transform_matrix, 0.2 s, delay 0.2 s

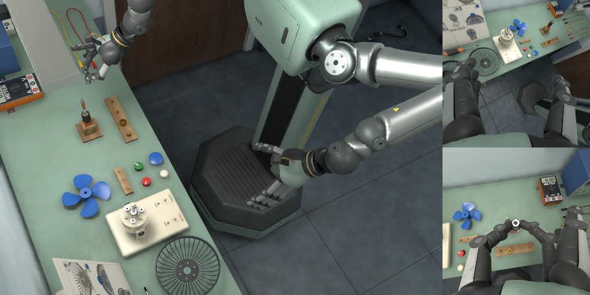R 619 -225 1070, 66 -14 -74, -17 -98 4, 9, tips 0 -15 145, 23 89 140, 0 12 146, -23 80 145. L 430 359 1201, 47 -49 -73, -57 -80 18, 126, tips 0 76 145, 23 -74 147, 0 -74 147, -23 -74 147. Base. Camera 908 705 2250, -36 -37 -86, -83 55 11
right matrix: 0.731 -0.174 0.660 0.619 -0.104 -0.984 -0.144 -0.225 0.675 0.036 -0.737 1.070; gripper: 0.009; thumb: 0.000 -0.015 0.145; index: 0.023 0.089 0.140; middle: 0.000 0.012 0.146; ring: -0.023 0.080 0.145
left matrix: 0.675 -0.569 0.470 0.430 -0.333 -0.803 -0.495 0.359 0.659 0.177 -0.731 1.201; gripper: 0.126; thumb: 0.000 0.076 0.145; index: 0.023 -0.074 0.147; middle: 0.000 -0.074 0.147; ring: -0.023 -0.074 0.147
base: 0.000 0.000 0.000

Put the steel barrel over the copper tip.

right matrix: 0.734 -0.148 0.663 0.654 -0.084 -0.988 -0.128 -0.205 0.674 0.038 -0.738 1.060; gripper: 0.000; thumb: 0.000 -0.007 0.141; middle: 0.000 0.001 0.141; ring: -0.023 0.079 0.145
left matrix: 0.674 -0.569 0.470 0.431 -0.333 -0.803 -0.494 0.360 0.659 0.176 -0.731 1.200
